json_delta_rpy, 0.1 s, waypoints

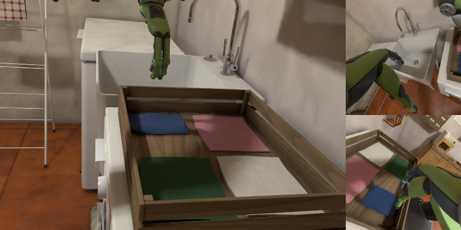R 593 -381 171, 3 4 -100, -69 -72 -5, 40, tips 15 13 147, 23 68 144, 6 68 144. L 594 -101 302, 0 0 -100, -100 0 0, 118, tips 15 27 141, 23 -110 144, 6 -110 144. Camera -60 -827 414, 79 46 -42, 54 -83 11

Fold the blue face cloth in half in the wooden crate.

{"done": true}
